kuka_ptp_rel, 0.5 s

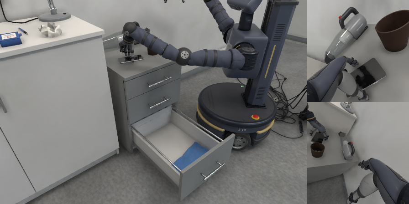R joints 141 43 -86 86 -81 104 -136, 470 -230 873, 0 0 -100, 100 0 0, 96, tips 15 -12 123, 21 106 124, 4 106 125, -13 107 122, -28 104 102. L joints 91 9 -34 32 66 -91 -43, 717 128 619, 0 0 -100, -49 87 0, 93, tips 15 7 124, 24 -100 125, 6 -101 125, -10 -41 66, -21 -39 59. Torso joints 168. Camera 415 1347 1140, 11 -82 -57, -99 -12 -2

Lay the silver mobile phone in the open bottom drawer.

L: PTP_REL {A1 -0.70, A2 0.23, A3 0.04, A4 1.01, A5 0.06, A6 0.01, A7 -0.19}
L: GRIP(91.8)
L: SET_thumb({thumb_x 0.1, thumb_y 1.1, thumb_z 0.0})
L: SET_index({index_x -0.1, index_y -0.4, index_z -0.1})
L: SET_middle({middle_x 0.0, middle_y 1.2, middle_z 0.0})
